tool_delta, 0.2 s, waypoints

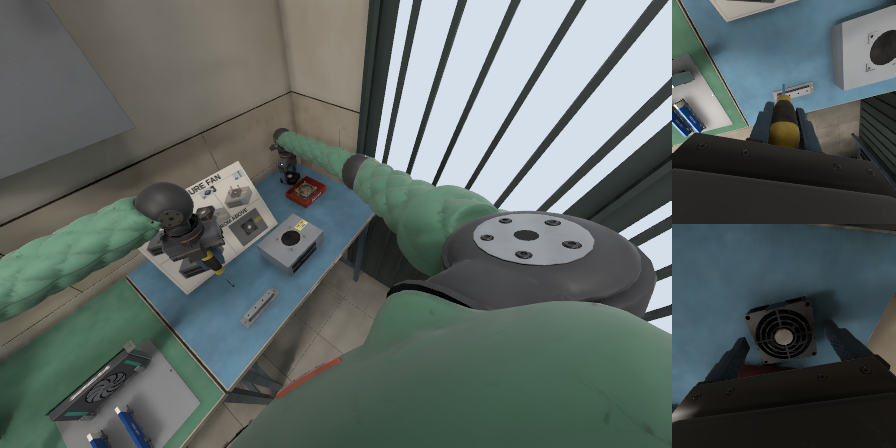R -236 744 942, 0 100 0, 31 0 95, 104. L -317 513 296, 1 100 0, 91 -1 42, 29. Base. Head -38 50. Camera 773, 0 77 64, 100 -1 0

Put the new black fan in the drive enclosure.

R501500509500500500500 L500500500500500500471 B500500500
